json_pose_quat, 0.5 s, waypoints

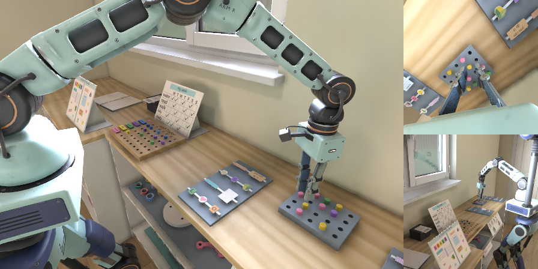R 640 -142 848, 0 1 -100, 18 98 1, 24. Base. Camera 204 -481 1281, 33 82 -48, 92 -38 -2
{"arm": {"position": [0.640, -0.142, 0.848], "rotation": [0.002, 0.091, 0.996, 0.004], "gripper": 0.024}, "base": [0.000, 0.000, 0.000]}

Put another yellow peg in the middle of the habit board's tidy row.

{"arm": {"position": [0.645, -0.149, 0.832], "rotation": [0.005, 0.108, 0.994, 0.002]}}
